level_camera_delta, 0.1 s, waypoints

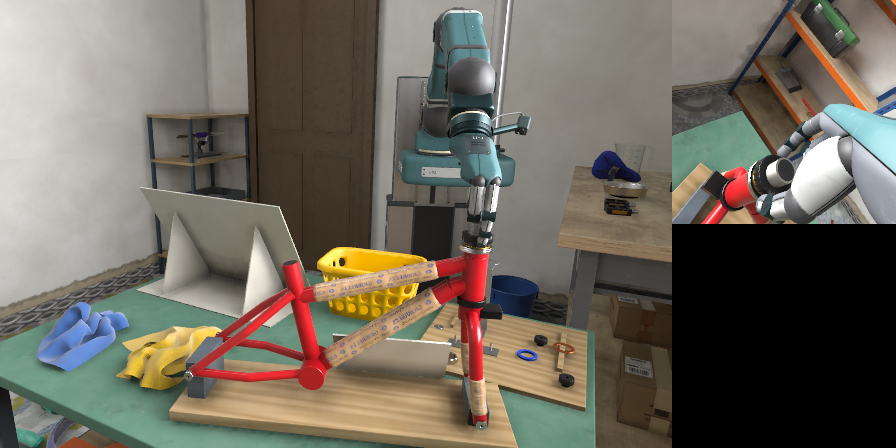R 205 183 665, 0 100 0, -15 0 -99, 29, tips 13 16 124, 18 76 125, 6 45 66. Base. Camera 1234, 0 26 97, 100 -2 0

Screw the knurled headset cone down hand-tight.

R500501499500501500497t486503500i513497500m500500502 B500500500
